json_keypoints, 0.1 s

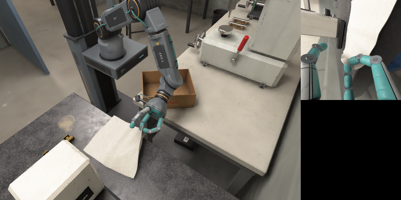R 575 -351 133, 10 -93 -34, 29 35 -89, 41, tips 0 -72 147, 6 0 131, -6 -5 130. Camera 866 -655 771, -43 53 -73, 80 60 -3
{"arm": {"points": [563.2, -238.5, 173.6, 566.3, -361.6, 160.1, 583.9, -339.8, 105.4], "thumb": [0.0, -71.9, 147.0], "index": [6.0, -0.4, 130.9], "middle": [-6.2, -5.2, 130.0]}}

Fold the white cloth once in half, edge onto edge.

{"arm": {"points": [556.8, -237.6, 173.7, 556.9, -360.7, 159.4, 580.4, -338.9, 106.2], "thumb": [0.0, -72.1, 146.9], "index": [-6.4, -3.4, 122.8], "middle": [7.8, -4.2, 121.9]}}
